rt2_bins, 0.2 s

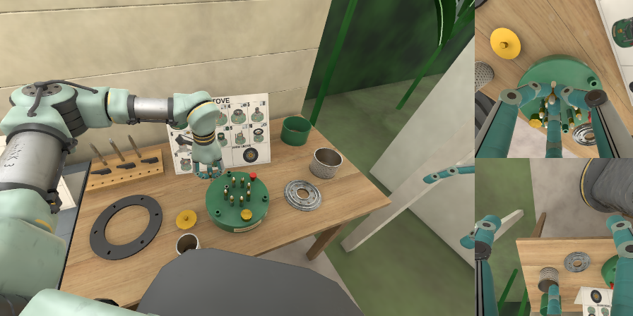R 378 -401 298, 0 0 -100, 1 100 0, 142, tips 0 -82 147, 71 41 147, -71 41 147. L 478 183 151, -1 1 -100, 95 32 0, 7, tips 0 9 145, 11 -6 145, -12 -7 146. Base. Camera 105 15 639, 68 14 -72, 20 -98 0

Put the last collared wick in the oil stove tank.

0 128 127 128 128 128 128 0 128 128 128 128 128 128 128 128 128 130 105 120 129 129 118 255 128 128 128 128 128 128 128 128 128 128 128 128
